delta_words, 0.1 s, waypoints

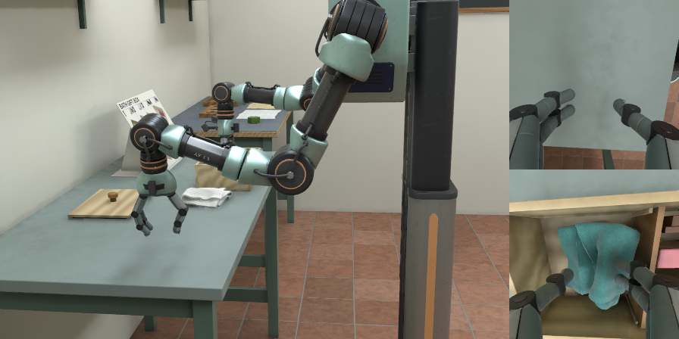R -106 489 2090, -1 100 -6, 13 6 99, 54, tips 0 -36 145, 12 35 147, -12 35 147. L -225 478 1394, 3 98 17, 99 -1 -12, 50, tips 0 34 146, 12 -33 147, -12 -33 147. Base. Camera 563, -1 24 97, 100 2 0

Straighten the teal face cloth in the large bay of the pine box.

R right 2 down 8 away 1 tipnear 1 close 1t500500500i500501500m500499500 L right 0 tipaway 1 open 1t500501500i500500500m500500500 B500500500
